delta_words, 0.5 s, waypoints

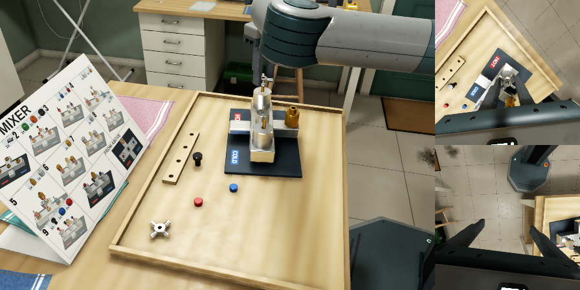R 379 423 1233, 0 100 0, -42 0 -91, 128. L 128 522 954, 0 100 0, 76 0 65, 39. Base. Camera 687, 0 63 78, 100 0 0

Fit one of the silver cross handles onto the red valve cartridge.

R right 0 tipaway 0 L right 1 down 11 near 2 close 15 B500500500
